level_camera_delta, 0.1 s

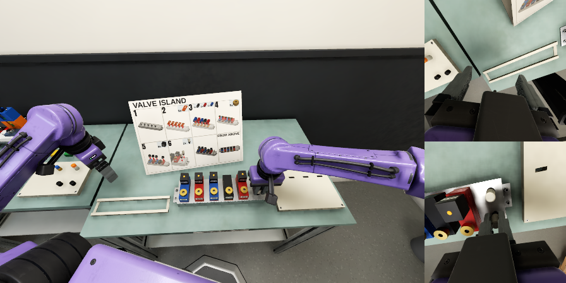R 164 541 251, 0 100 0, 100 0 4, 16. L -359 460 282, 0 100 0, 84 0 -54, 92. Base. Head 14 49. Camera 608, 0 75 66, 100 0 0

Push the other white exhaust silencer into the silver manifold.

R500504500500500500484 L500500500
